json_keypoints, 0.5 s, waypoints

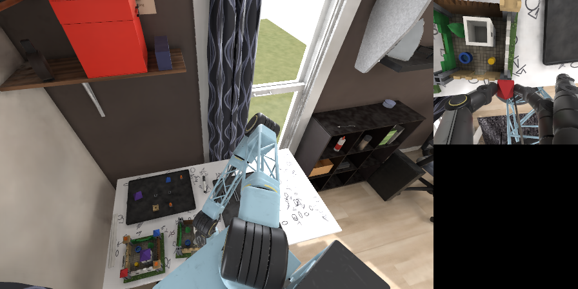R 300 -21 117, -1 -1 -100, -55 -83 2, 28, tips 0 -28 175, 30 108 170, 0 24 177, -30 98 175. Base. Camera 4 154 1229, 55 -43 -72, -62 -79 0
{"arm": {"points": [301.3, -19.9, 237.1, 312.9, -1.2, 116.7, 286.2, -41.4, 117.6], "thumb": [0.0, -27.6, 175.2], "index": [30.3, 107.8, 170.5], "middle": [0.0, 23.9, 176.8], "ring": [-30.3, 98.1, 175.3]}, "base": [0.0, 0.0, 0.000]}

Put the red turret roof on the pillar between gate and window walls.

{"arm": {"points": [301.7, -19.7, 233.4, 309.1, -7.2, 113.1, 290.6, -35.2, 113.7], "thumb": [0.0, -16.8, 171.9], "index": [30.3, 108.4, 169.6], "middle": [0.0, 6.1, 170.7], "ring": [-30.3, 97.7, 175.5]}, "base": [0.1, 0.0, 0.000]}
